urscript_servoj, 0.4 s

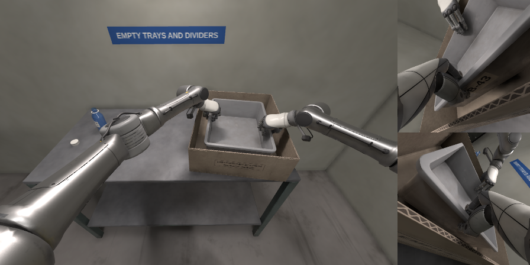R joints 45 66 -47 98 87 -42 -50, 722 -334 92, 44 -6 -90, 27 96 7, 3, tips 17 39 134, 25 57 136, 4 59 137, -11 62 131. L joints 76 11 -56 43 87 -47 -64, 847 -80 89, 43 -6 -90, 0 100 -6, 3, tips 17 -39 133, 25 -57 136, 7 -60 135, -11 -63 131. Torso joints 657. Camera 141 -3 603, 75 -1 -66, -1 -100 0
servoj([0.7854, 1.1495, -0.8154, 1.7042, 1.5134, -0.7370, -0.8736]) # right
rq_move(249) # right
set_thumb([0.017, 0.039, 0.134]) # right
set_index([0.025, 0.057, 0.136]) # right
set_middle([0.004, 0.059, 0.137]) # right
set_ring([-0.011, 0.062, 0.131]) # right
servoj([1.3200, 0.1995, -0.9718, 0.7504, 1.5128, -0.8153, -1.1226]) # left
rq_move(249) # left
set_thumb([0.017, -0.039, 0.133]) # left
set_index([0.025, -0.057, 0.136]) # left
set_middle([0.007, -0.060, 0.135]) # left
set_ring([-0.011, -0.063, 0.131]) # left
set_torso([0.657])

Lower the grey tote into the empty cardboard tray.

servoj([0.8090, 1.1560, -0.8107, 1.7245, 1.5056, -0.7594, -0.8371]) # right
rq_move(172) # right
set_thumb([0.014, 0.022, 0.134]) # right
set_index([0.025, 0.075, 0.136]) # right
set_middle([0.006, 0.074, 0.136]) # right
set_ring([-0.011, 0.075, 0.131]) # right
servoj([1.3507, 0.1982, -0.9671, 0.7595, 1.5034, -0.8361, -1.0858]) # left
rq_move(165) # left
set_thumb([0.014, -0.021, 0.134]) # left
set_index([0.025, -0.076, 0.135]) # left
set_middle([0.007, -0.076, 0.135]) # left
set_ring([-0.011, -0.079, 0.131]) # left
